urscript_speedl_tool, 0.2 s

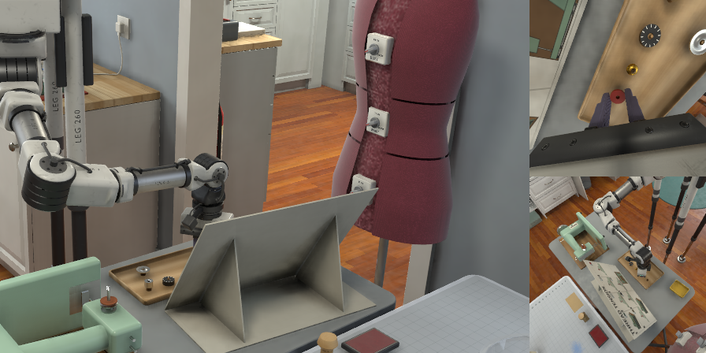R -76 869 1648, 0 100 0, -98 0 19, 25. Base. Camera 901, 3 37 93, 100 -7 0

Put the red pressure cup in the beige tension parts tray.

speedl(in_tool([0.000, -0.001, 0.013, 0.00, 0.00, 0.00]), a=5)
rq_move(200)
set_base([0.000, 0.000, 0.00])
